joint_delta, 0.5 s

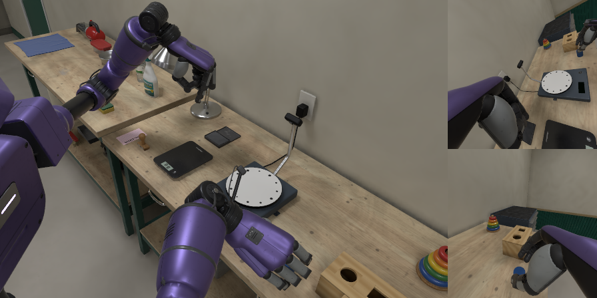R joints 94 -3 -92 82 36 -95 136, 886 167 97, 45 30 -84, 71 -69 14, 55, tips 27 42 217, 37 124 219, 7 123 219, -22 124 213, -48 128 191. L joints 19 77 34 113 83 -104 16, 546 730 302, 0 0 -100, -100 -1 0, 0, tips 37 -77 140, 30 -84 218, 10 -76 130, -17 -70 116, -39 -68 105. Torso joints 399. Camera 701 -480 993, -3 79 -61, 100 6 2

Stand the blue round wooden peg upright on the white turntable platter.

R476499482496479513517477t500512500i500486500m500487500r500487500l500487500 L500502499500501501500500t500500500i500500501m500500500r500500500l500500499
